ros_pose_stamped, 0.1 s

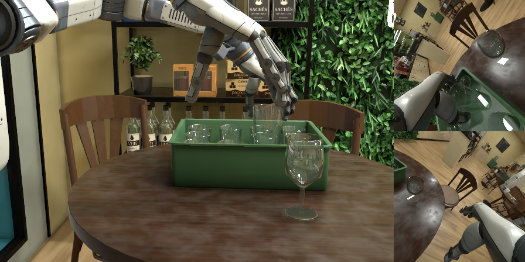R 440 53 1024, 0 0 -100, 100 0 0, 96, tips 15 -12 123, 21 106 124, 4 106 125, -13 107 122, -28 104 102. L 523 459 922, 6 23 -97, -97 24 0, 63, tips 15 -8 124, 21 -86 126, 4 -87 126, -12 -81 122, -28 -82 109. Camera 433 -523 1109, -8 97 -23, 100 8 0
right_pose: {position: {x: 0.4398, y: 0.0528, z: 1.0239}, orientation: {x: -0.707, y: -0.707, z: 0.000, w: 0.000}}
right_gripper: {position: 0.0960}
right_thumb: {thumb_x: 0.0149, thumb_y: -0.0120, thumb_z: 0.1231}
right_index: {index_x: 0.0211, index_y: 0.1056, index_z: 0.1242}
right_middle: {middle_x: 0.0039, middle_y: 0.1063, middle_z: 0.1253}
right_ring: {ring_x: -0.0126, ring_y: 0.1067, ring_z: 0.1216}
right_little: {little_x: -0.0282, little_y: 0.1043, little_z: 0.1022}
left_pose: {position: {x: 0.5234, y: 0.4592, z: 0.9217}, orientation: {x: -0.611, y: 0.782, z: 0.074, w: 0.093}}
left_gripper: {position: 0.0632}
left_thumb: {thumb_x: 0.0147, thumb_y: -0.0081, thumb_z: 0.1244}
left_index: {index_x: 0.0209, index_y: -0.0857, index_z: 0.1256}
left_middle: {middle_x: 0.0040, middle_y: -0.0868, middle_z: 0.1256}
left_ring: {ring_x: -0.0124, ring_y: -0.0810, ring_z: 0.1216}
left_little: {little_x: -0.0275, little_y: -0.0822, little_z: 0.1093}

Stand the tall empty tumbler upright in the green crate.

right_pose: {position: {x: 0.4397, y: 0.0526, z: 1.0239}, orientation: {x: -0.707, y: -0.707, z: 0.000, w: 0.000}}
left_pose: {position: {x: 0.5235, y: 0.4593, z: 0.9001}, orientation: {x: -0.611, y: 0.782, z: 0.073, w: 0.094}}
left_gripper: {position: 0.0483}
left_thumb: {thumb_x: 0.0148, thumb_y: -0.0262, thumb_z: 0.1226}
left_index: {index_x: 0.0202, index_y: -0.0750, index_z: 0.1253}
left_middle: {middle_x: 0.0040, middle_y: -0.0795, middle_z: 0.1249}
left_ring: {ring_x: -0.0124, ring_y: -0.0802, ring_z: 0.1216}
